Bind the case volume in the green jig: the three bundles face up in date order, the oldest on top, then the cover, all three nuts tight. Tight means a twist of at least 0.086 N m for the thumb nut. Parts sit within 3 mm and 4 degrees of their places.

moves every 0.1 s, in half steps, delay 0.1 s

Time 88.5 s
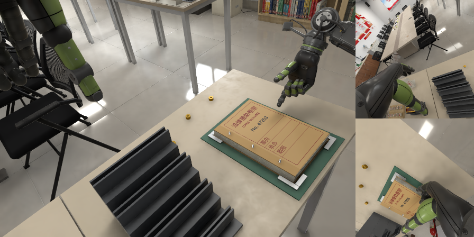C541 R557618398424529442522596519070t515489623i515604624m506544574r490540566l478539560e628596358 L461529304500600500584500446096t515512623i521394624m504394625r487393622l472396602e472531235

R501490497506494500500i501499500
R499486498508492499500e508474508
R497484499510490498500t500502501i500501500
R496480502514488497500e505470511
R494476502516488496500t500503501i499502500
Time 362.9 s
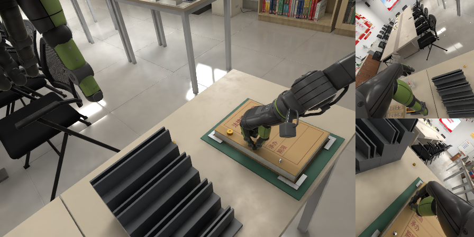C541 R530630360500600500415500553000t516541625i521545623m506544572r491540563l480540558e622561367 L461529304500600500584500446096t515512623i521394624m504394625r487393622l472396602e471530234

Rt508517492i499493496
Rt508518491
Rt507519492i500492496
hold
Ri501491496
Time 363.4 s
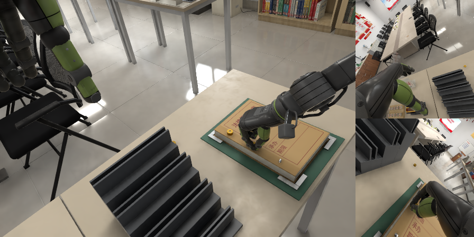C541 R529630359500600499415500553000t514541624i518545622m506544572r491540563l480540558e622561367 L461529304500600500584500446096t515512623i521394624m504394625r487393622l472396602e471530234

Rt505511496i501497499
Rt507501499i499508502
Rt508494500i498515503
Rt507495500i497514503
Rt503497500i498513504
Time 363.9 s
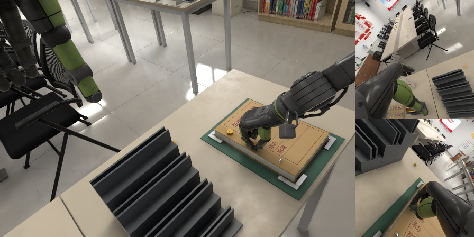C541 R530630359500600499415500553000t520536624i518548622m506544572r491540563l480540558e622561367 L461529304500600500584500446096t515512623i521394624m504394625r487393622l472396602e471530234

Rt498499500i500512504
Rt496500500i501511504
Rt501500500i500501500
Rt499500500i498505502m500500501r500500501l500499501
Rt497500500i497510503m500500502r499500503l499499502
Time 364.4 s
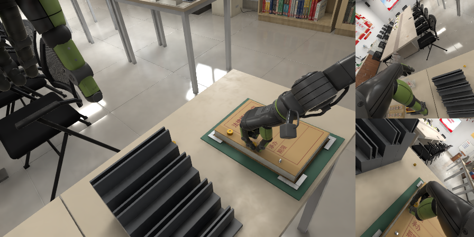C541 R530630359500600499415500553000t519535624i519548621m506544572r491540564l480540558e622561367 L461529304500600500584500446096t515512623i521394624m504394625r487393622l472396602e471530235

Rt496500500i497513504m500500502
Rt498498500i497517504
R502498499500500500500i496518504m500500501
Rt500498500i495520504
Ri495519504
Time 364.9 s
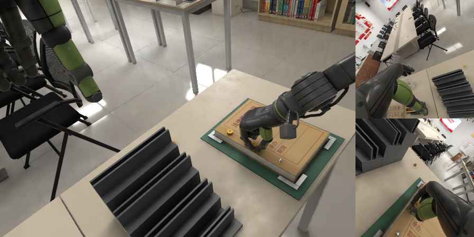C541 R530630359500600499415500553006t515533624i515564626m506544574r490540566l478539560e622561367 L461529304500600500584500446096t515512623i521394624m504394625r487393622l472396602e471530235

hold
Ri500497500
Ri501492499
Rt500504500i502489499
Ri501491499
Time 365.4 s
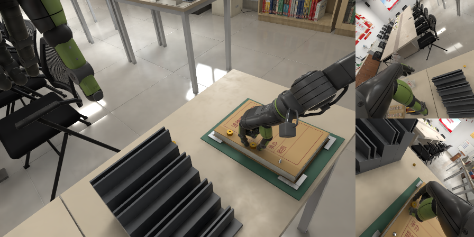C541 R530629360500600500415500553005t515533624i515564626m507544574r490540567l478539560e622561367 L461529304500600500584500446096t515512623i521394624m504394625r487393622l472396602e471530234

Ri501493499
Rt500503500i501493499
Rt500503500i500498500
Rt500504500i500501500
Rt500504500i499502500
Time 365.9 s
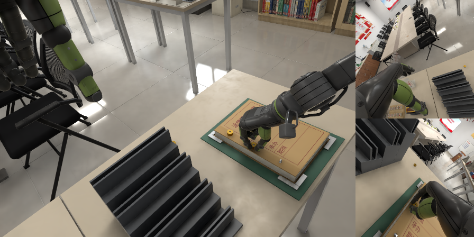C541 R529630359500600499415500553000t515538624i516557626m506544575r490540567l478539560e622561367 L461529304500600500584500446096t515512623i521394624m504394625r487393622l472396602e471530234

R501500502t500504500
hold
R500500500t500506498i501493498m500500499r500501499l501500499
Rt499503500i500496500l501500500
hold
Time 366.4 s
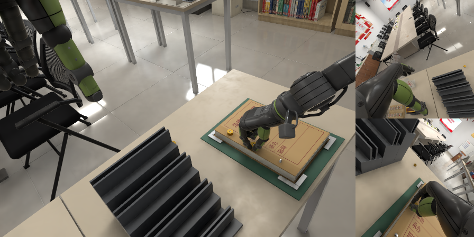C541 R529630359500600499415500553000t516543624i516555625m506544574r490540566l479539559e622561367 L461529304500600500584500446096t515512623i521394624m504394625r487393622l472396602e471530234

R502500499t499503499i500498499
Rt501512496i502490496m500500497r500500498l500500498
R504502500t501518493i503483493r500500497l501500497
R502502499t501513495i502489496m500500497
R502502499t501513494i502486494m500500497r500500497l501501497
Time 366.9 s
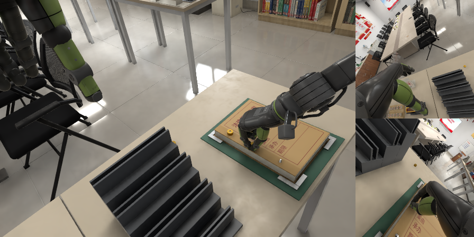C541 R529630358500600499415500553000t515547623i516554625m506544571r490541563l479539557e621561367 L461529304500600500584500446096t515512623i521394624m504394625r487393622l472396602e471530234

Rt502513494m500500497r500500497
R502500504m500500497l500500498
R502498504m500500497r500500497l500500498
R502500504t505511496m500500497l500500498
R501500502m500500497r500501497l500501498
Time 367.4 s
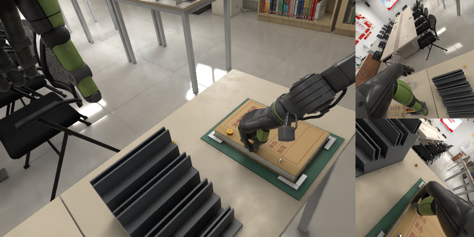C541 R529630358500600499415501553000t511549622i517550624m506545567r490541559l479540554e621561368 L461529304500600500584500446096t515512623i521394624m504394625r487393622l472396602e471530234

R501500502m500500497l500501498
R504498505m500500497r500501498l500501498
R503500501i501497499r500501499
R500500500r500501499l500501499
R500502500r500501499
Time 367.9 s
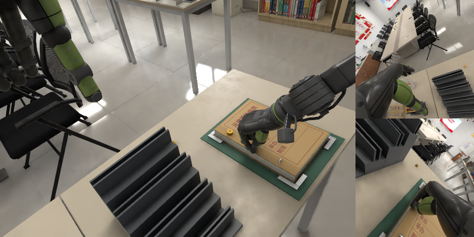C541 R528631357500600499415501553000t511555620i519542620m506546563r490542556l478541551e620561368 L461529304500600500584500446096t515512623i521394624m504394625r487393622l472396602e471530234

Ri500498499
R501500497
Rt505503499
R501502497r499501500
hold
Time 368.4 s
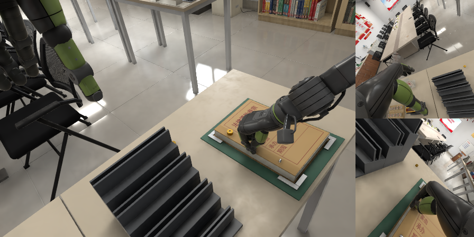C541 R528631357500600499415500553000t511556619i519542620m506546562r490543556l478542551e619561368 L461529304500600500584500446096t515512623i521394624m504394625r487393622l472396602e471530234

R501500497500500500500
R502502499
hold
hold
R501500497
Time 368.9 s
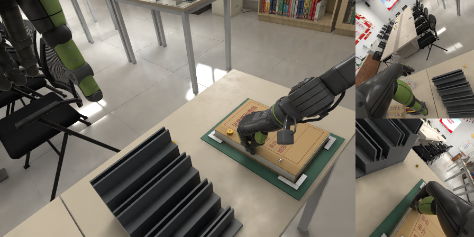C541 R528631357499600499415500553000t511556619i519542620m506546562r489543556l478542551e619561368 L461529304500600500584500446096t515512623i521394624m504394625r487393622l472396602e471530234

hold
hold
R501500497
hold
hold
hold
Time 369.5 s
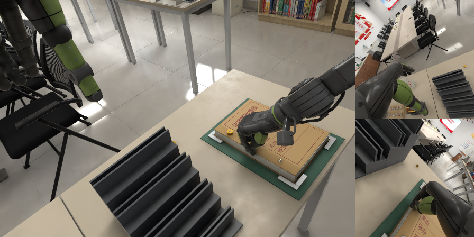C541 R528631356500600499415500553000t511556619i519542620m506546562r489544556l478542551e619561368 L461529304500600500584500446096t515512623i521394624m504394625r487393622l472396602e471530234

R501498497t505501500i499500500m501499501r500499501
Rt504491503i498508503m500499505r500498504l500499503
Rt504481505i497516505m500499507r501497508l500499506
Rt504478505i497519506m500497509r500499507l500498508
Rt505482504i497517504m500498508r500499506l501498506
Rt504490502l501499503
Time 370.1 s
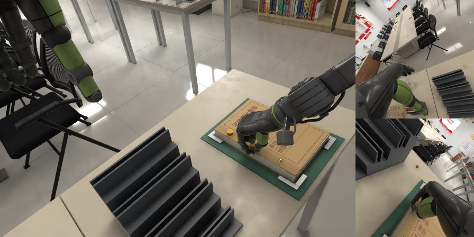C541 R527630356500600499415500553000t514537624i516559625m506543573r490541564l478539559e619561368 L461529304500600500584500446096t515512623i521394624m504394625r487393622l472396602e471530234

hold
hold
hold
hold
hold
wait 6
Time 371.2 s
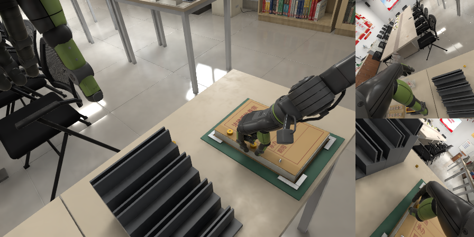C541 R528630356500600499415500553005t515532624i516562625m506543574r490540566l479539560e619561368 L462529304500600500584500446096t515512623i521394624m504394625r487393622l472396602e471530234

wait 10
R500502500t500496500i499503500
R500498500
R499492498t500497500
R501484497
R500478496
R500478496
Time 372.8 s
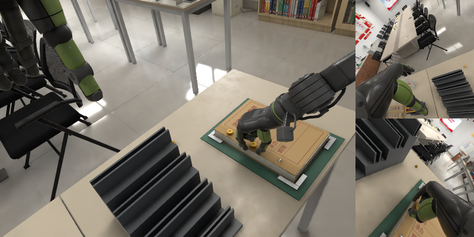C541 R528628357500600499415500553010t515529624i515564625m506543574r490540566l479539560e620561368 L461529304500600500584500446096t515512623i521394624m504394625r487393622l472396602e471530234

R500486496
hold
R499496498
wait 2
R499498498500498500500
R497498499t500499500i500501500
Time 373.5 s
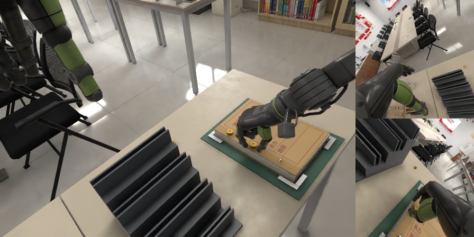C541 R528626356500600499415500553010t515529624i515564625m506543574r490540566l479539560e620560368 L461529304500600500584500446096t515512623i521394624m504394625r487393622l472396602e471530234

R498496501500496500500
R496494502501492502500t500498500i500502500
R491492504501490502500
R488492507502490499500t500498500i500502500
R482490509502490499500
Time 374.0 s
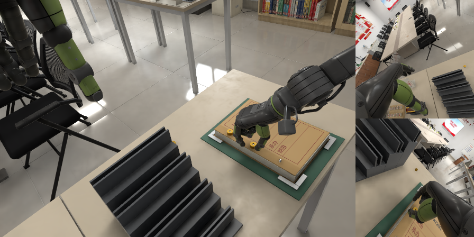C541 R526625358500600499412500547013t515527624i515566625m506543574r490540566l479539560e620560368 L461529304500600500584500446096t515512623i521394624m504394625r487393622l472396602e471530234

R477488512500488500500t501498500i500502500
R467488514500488500500
R459490517500488500500t500498500i500502500
R454490519501488502500t500499500
R448490521501488502500t500499500i500502500
